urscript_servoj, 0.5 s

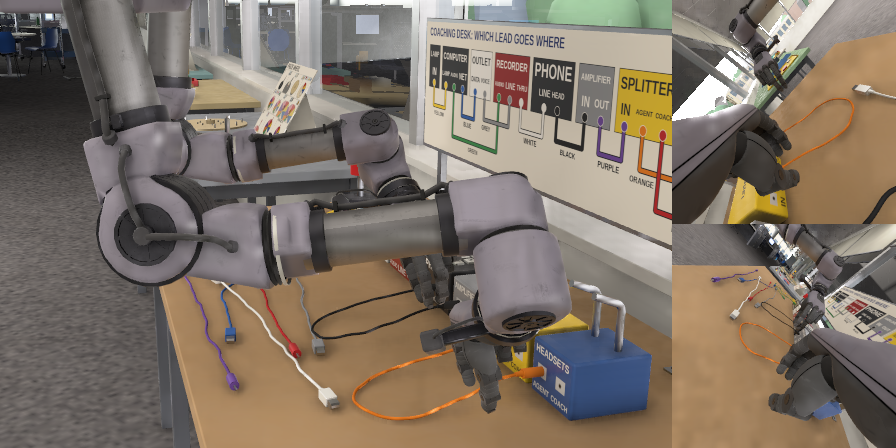R joints 8 8 91 60 -96 -98, 427 -171 895, 14 26 -96, -21 95 22, 29, tips 15 25 125, 22 69 126, 5 69 126, -11 40 66, -27 38 59. L joints -12 -4 111 41 -75 -79, 384 116 895, 25 -15 -96, -30 93 -23, 29, tips 15 -25 125, 22 -69 126, 5 -68 125, -11 -40 66, -27 -38 59. Torso joints 603. Base. Camera 312 -993 1291, -5 97 -26, 100 5 0
servoj([0.1382, 0.1475, 1.5804, 1.0455, -1.6758, -1.7106]) # right
rq_move(178) # right
set_thumb([0.015, 0.025, 0.125]) # right
set_index([0.022, 0.069, 0.126]) # right
set_middle([0.005, 0.069, 0.126]) # right
set_ring([-0.011, 0.040, 0.066]) # right
set_little([-0.027, 0.038, 0.059]) # right
servoj([-0.2016, -0.0690, 1.9374, 0.7240, -1.3132, -1.3706]) # left
rq_move(179) # left
set_thumb([0.015, -0.025, 0.125]) # left
set_index([0.022, -0.069, 0.126]) # left
set_middle([0.005, -0.068, 0.125]) # left
set_ring([-0.011, -0.040, 0.066]) # left
set_little([-0.027, -0.038, 0.059]) # left
set_torso([0.603])
set_base([0.000, 0.000, 0.0000])

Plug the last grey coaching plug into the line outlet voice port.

servoj([0.1342, 0.1472, 1.5842, 1.0453, -1.6750, -1.7101]) # right
set_index([0.022, 0.068, 0.126]) # right
set_middle([0.005, 0.068, 0.126]) # right
set_ring([-0.011, 0.040, 0.067]) # right
servoj([-0.2053, -0.0679, 1.9397, 0.7253, -1.3120, -1.3713]) # left
rq_move(178) # left
set_index([0.022, -0.069, 0.125]) # left
set_middle([0.005, -0.069, 0.126]) # left
set_ring([-0.012, -0.040, 0.066]) # left
set_base([-0.103, 0.063, 0.0932])
